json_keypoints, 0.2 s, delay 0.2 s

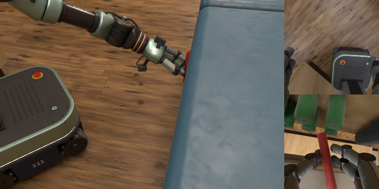R 521 -467 527, 65 -56 -51, 56 81 -18, 11, tips 0 -23 147, 12 6 145, -12 3 145. L 432 237 720, 0 0 -100, 0 -100 0, 126, tips 0 75 145, 12 -74 147, -12 -74 147. Camera 93 -958 1078, 34 61 -71, 85 -52 -4
{"right": {"points": [443.3, -399.0, 587.8, 512.9, -479.0, 529.5, 530.0, -454.2, 524.0], "thumb": [0.0, -23.0, 146.9], "index": [11.5, 6.0, 145.1], "middle": [-11.5, 3.4, 145.2]}, "left": {"points": [432.3, 237.0, 840.0, 432.4, 164.2, 719.8, 432.2, 310.3, 720.1], "thumb": [0.0, 75.2, 145.4], "index": [11.5, -74.1, 146.5], "middle": [-11.5, -74.1, 146.5]}}

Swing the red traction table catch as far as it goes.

{"right": {"points": [418.1, -372.2, 606.7, 486.3, -454.0, 548.6, 506.6, -424.6, 542.3], "thumb": [0.0, -24.9, 145.5], "index": [11.5, 15.5, 145.7], "middle": [-11.5, 13.6, 145.8]}, "left": {"points": [432.8, 237.1, 839.7, 432.9, 164.1, 719.7, 432.8, 310.2, 719.8]}}
